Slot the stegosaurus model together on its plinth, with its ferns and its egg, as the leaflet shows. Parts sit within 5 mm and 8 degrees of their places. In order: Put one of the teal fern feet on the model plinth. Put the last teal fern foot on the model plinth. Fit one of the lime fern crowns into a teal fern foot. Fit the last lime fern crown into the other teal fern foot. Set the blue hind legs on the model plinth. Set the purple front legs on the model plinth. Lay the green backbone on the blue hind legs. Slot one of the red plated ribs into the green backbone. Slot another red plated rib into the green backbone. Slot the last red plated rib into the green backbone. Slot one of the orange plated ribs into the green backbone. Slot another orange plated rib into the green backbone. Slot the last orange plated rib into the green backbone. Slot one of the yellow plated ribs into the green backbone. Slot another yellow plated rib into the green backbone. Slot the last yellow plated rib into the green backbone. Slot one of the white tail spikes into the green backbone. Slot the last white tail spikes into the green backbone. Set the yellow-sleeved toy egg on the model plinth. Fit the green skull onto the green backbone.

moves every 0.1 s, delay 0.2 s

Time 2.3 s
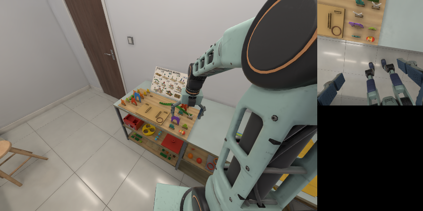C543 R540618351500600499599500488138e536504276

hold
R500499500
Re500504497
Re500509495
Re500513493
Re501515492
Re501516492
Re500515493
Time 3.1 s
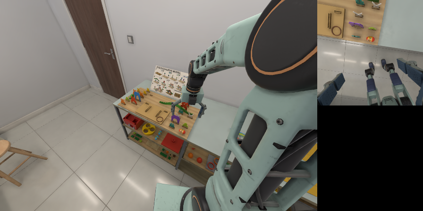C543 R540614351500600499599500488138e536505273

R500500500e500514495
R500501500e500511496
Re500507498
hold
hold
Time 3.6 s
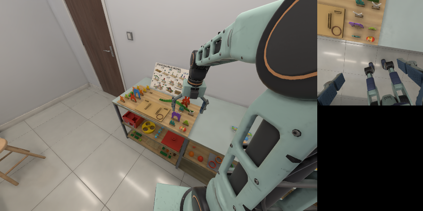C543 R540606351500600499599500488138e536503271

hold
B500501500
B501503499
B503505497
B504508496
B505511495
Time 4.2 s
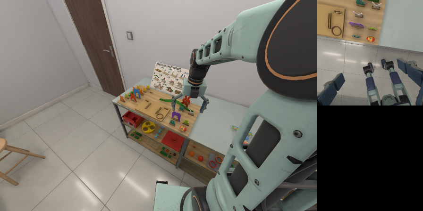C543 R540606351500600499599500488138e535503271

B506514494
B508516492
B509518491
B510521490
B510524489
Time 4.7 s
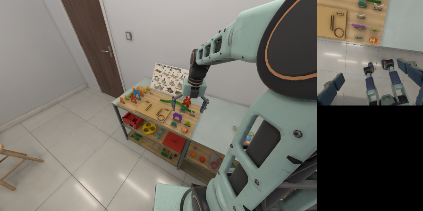C543 R540606351500600499599500488138e535503271

B512526488
B513527488
B514529487
B514531485
B516533484
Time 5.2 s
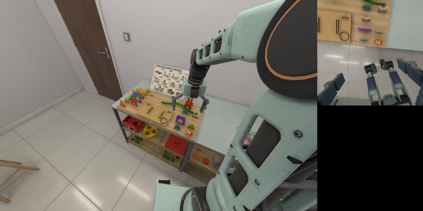C543 R540606351500600499599500488138e534503271

B516534484
B517536484
B517537483
B518537482
B518538482
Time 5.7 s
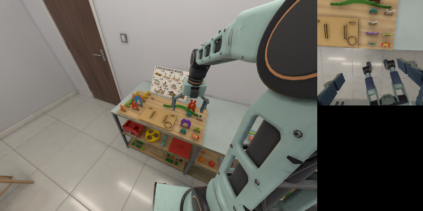C543 R540606351500600499599500488138e534503272

R500500500 B519540482
B519540481
B519540481
B519539481
B519539482
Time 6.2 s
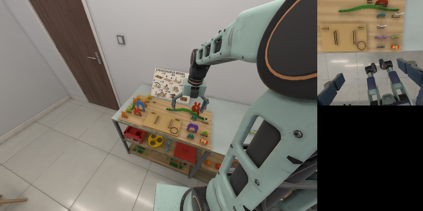C543 R540606351500600499599500488138e534503272

B519539482
B518539482
B518539481
B518537482
B517537483
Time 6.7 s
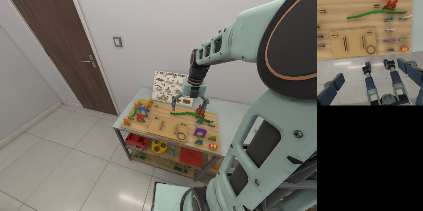C543 R540606351500600499599500488138e534503272

B517536484
B516533484
B515532485
B514531486
B514529487
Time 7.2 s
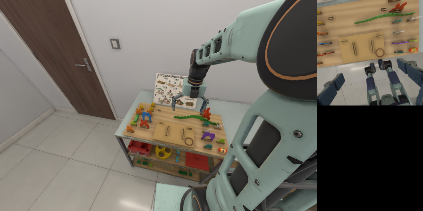C543 R540606351500600499599500488138e534503271

B513527487
B511524488
B510522489
B509520491
B508518492
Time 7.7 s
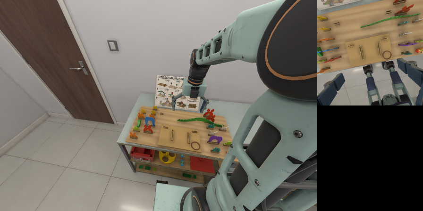C543 R540606351500600499599500488138e535503271

B507515493
B506512494
B505510495
B503507497
B502504498
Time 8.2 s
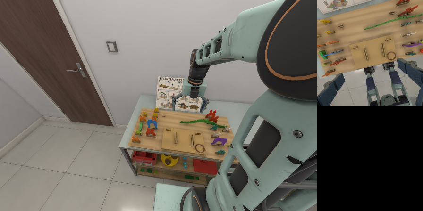C543 R540606351500600499599500488138e535503271

hold
hold
hold
R504497498500498500500
R508494496500495500460
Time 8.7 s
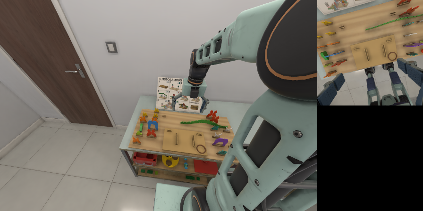C543 R540606351500600499599500488138e536503271

R514497493500490500460
R519503491500485500460
R523508490500482500460
R524511488500481499460
R526513487500481499460
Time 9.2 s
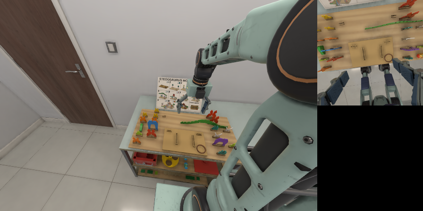C543 R546605348500600499600500506106e537502268

R527515487500482499460
R528517487500482500460
R528518487500481500466
R528518487500482499500
R528519486500482499500
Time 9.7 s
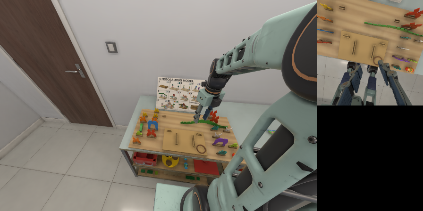C543 R561613341500600499592501540034e539502267

R529521486500481499500
R529521486500482499500
R529522486500482499500
R528522486500482499500
R528522486500481500500
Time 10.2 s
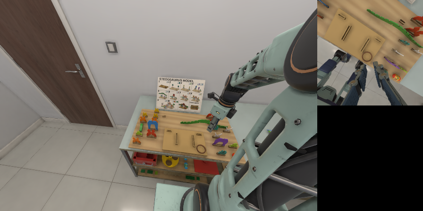C543 R576624333500600500573500569022e543503271

R528523487500481500500
R527524487500482499500
R526524487500482499500
R525524488500481499500
R524525489500481499500
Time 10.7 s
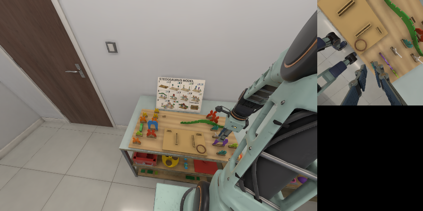C543 R591637326500600500545500589022e551506279

R521524490500483499500
R518523491500485499500
R512519494500491499500
R506514497
R502506499
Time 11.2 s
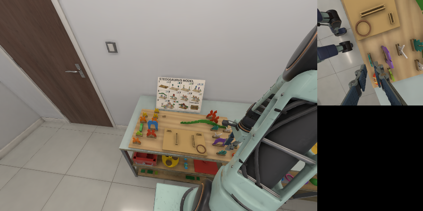C543 R602650321500600500516500599022e562511286

R500502500500500500500
R500500500
hold
R500500500
R500504501
R499509501
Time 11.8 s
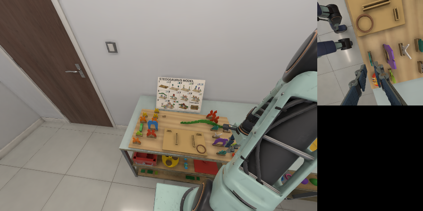C543 R603653320500600500514500599022e563512287

R498516502
R498521502
R499521501
R499517501
R499511500
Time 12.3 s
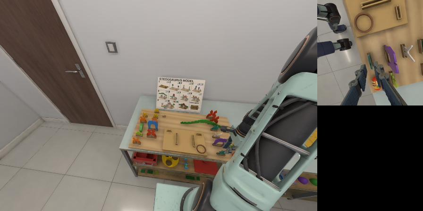C543 R602660321500600500514501599022e567516292

R500507500
hold
R500501500
hold
R500500500501500500478
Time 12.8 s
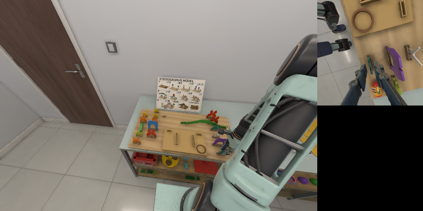C543 R602665321500600500514500599022e569518294

hold
hold
hold
hold
hold
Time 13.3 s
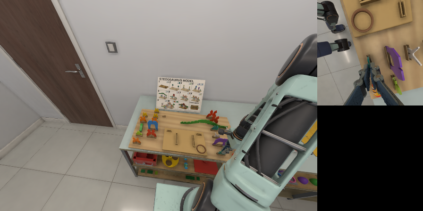C543 R602665321500600501514499599003e569518293

R500497500
R500491500
R499484500
R497479501
R490478505499500500500
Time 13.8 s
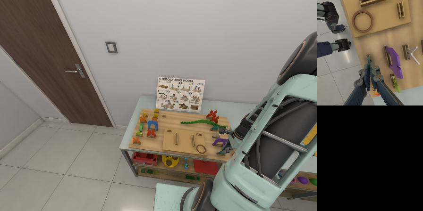C543 R602661321500600501514499599003e567516291

R479481511e476490497
R468485517
R460489521
R456491523
R454493524
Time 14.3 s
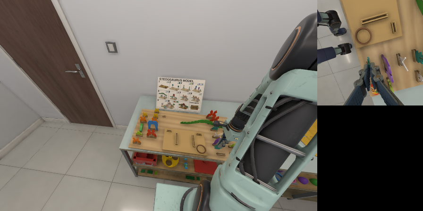C543 R589652328501600500514500599003e555511288

R454494524
R454496524
R454497523501500501500
R454498524
R455499524
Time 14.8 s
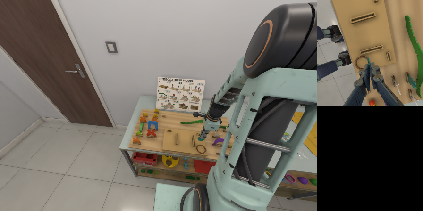C543 R564649341501600500514500599003e544510290

R454500524500500501500
R454501524
R455502523
R455504523e479509514
R456506522
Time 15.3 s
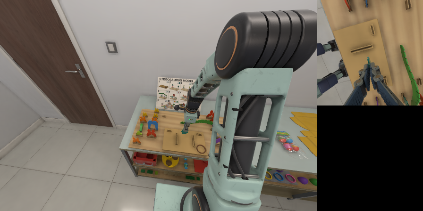C543 R540649354501600500514500599003e535513296

R461508519
R469510516
R479511511
R488510506
R495507502
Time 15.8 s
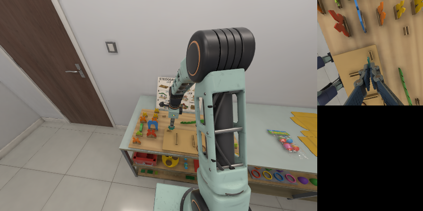C543 R521653363501600499514500599003e525519304

hold
R500501500
hold
hold
R501500500
R501501501
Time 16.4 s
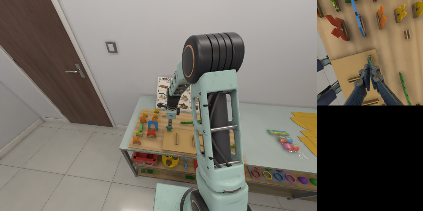C543 R520655364500600500514500599003e525520306

R501502502
R501503501
R501504501
R500505500
R500505500
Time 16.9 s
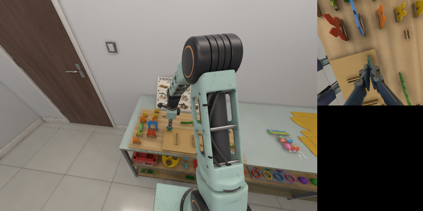C543 R521657364500600500514500599003e525520307

R500505500
R500505500
R500505500
R500505500
R500505500
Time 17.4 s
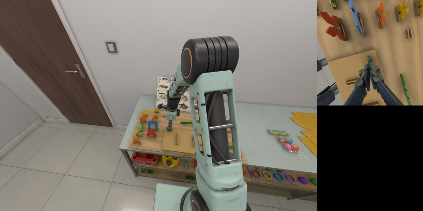C543 R521659364500600500514500599003e525522308

hold
R500501500
hold
hold
R501500500500500500514
R501500500500500500503
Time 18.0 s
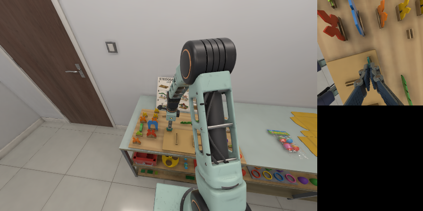C543 R521661364500600500514500599003e525522309

R500497500
R499490500
R501482500
R504476500
R514477501500500500514
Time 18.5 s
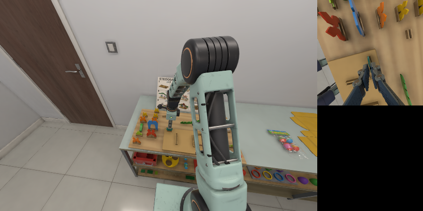C543 R521657364500600500514500599008e525520307

R528481501
R541485502
R550489503
R553492503e518499500
R554494503
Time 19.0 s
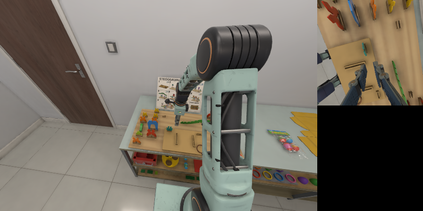C543 R537647365500600500514500599022e534516302

R554496502
R556498502
R555499503
R555501502
R555502502
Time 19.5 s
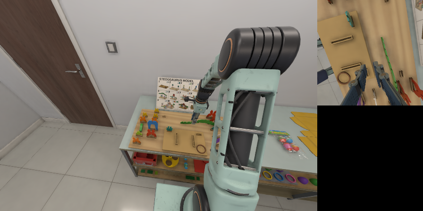C543 R567645367500600500514500599022e546518303

R555503503500500499500
R554505503
R552507503
R547509502
R538512501e518516509
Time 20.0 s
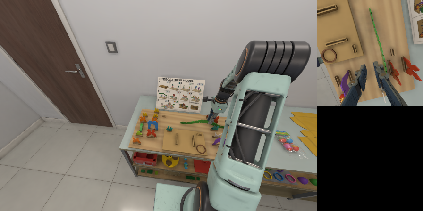C543 R596647368500600500514500599022e560525308

R526512501
R515511501
R507508500
R502504500
hold
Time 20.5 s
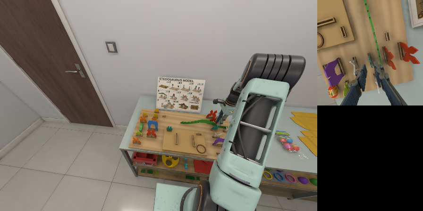C543 R609653368500600500514500599022e567531311

hold
hold
R500504500
R501509500
R501516500
R501520501500501500500
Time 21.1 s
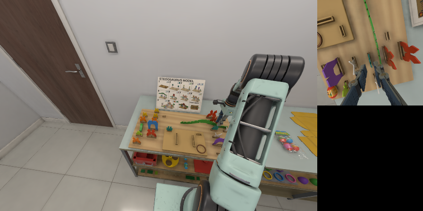C543 R609654368500600500514500599022e568532312

R500520501
R500516501
R500511500
R500507500
hold
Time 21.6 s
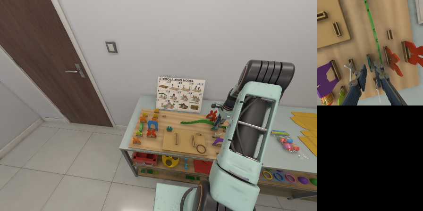C543 R609663369500600500515500599022e570536315

R499501500
R500501500500500500478
hold
R500500500
hold
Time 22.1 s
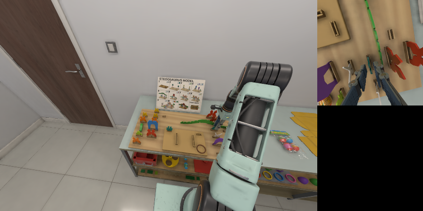C543 R609665369500600500515500599016e570537316

hold
hold
R500499500
R500494500
R500488499
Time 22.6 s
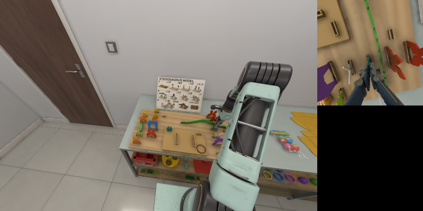C543 R609665369500600500515500599003e570537315

R498481499
R495477498
R485479495
R475484491
R464488487
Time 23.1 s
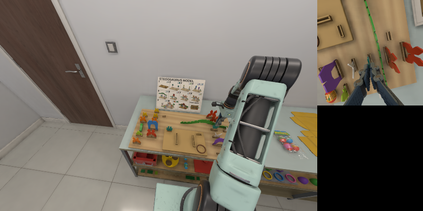C543 R606655367500600500515500599003e566530311

R457491484
R455495484e474481488
R457499485499499501500e477486491
R465504487
R473507490
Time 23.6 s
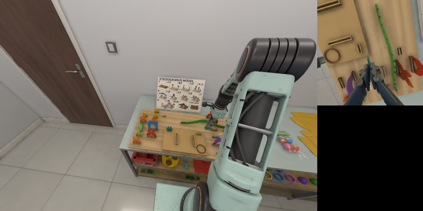C543 R585651360501600500515500599003e554520304

R483508494
R491508497
R497506499
hold
hold
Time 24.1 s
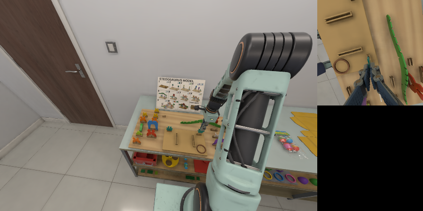C543 R576655357500600500514500599003e551519304

hold
R500500500
R499501500
R499502500
R499504500
R499504500
R500505500
